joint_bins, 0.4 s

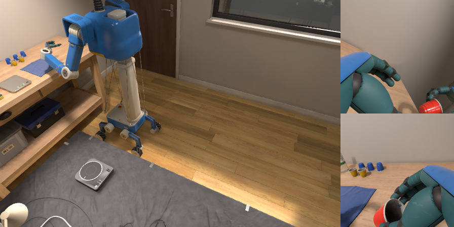R joints 17 29 -12 109 57 -57 42, 574 -84 300, -1 79 -61, 100 2 1, 39, tips 15 17 124, 21 70 126, 4 73 126. L joints 8 25 -6 101 95 -47 21, 554 102 315, -4 -99 -12, -100 4 -1, 70, tips 15 -5 125, 21 -89 125, 4 -90 126. Torso joints 715. Base. Camera -1186 1266 1169, 33 -65 -68, -89 -45 0

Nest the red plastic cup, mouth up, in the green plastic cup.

146 145 113 135 97 95 136 65 128 128 128 128 128 128 128 128 128 124 152 140 135 136 106 124 186 128 128 128 128 128 128 128 128 128 128 128 128 128
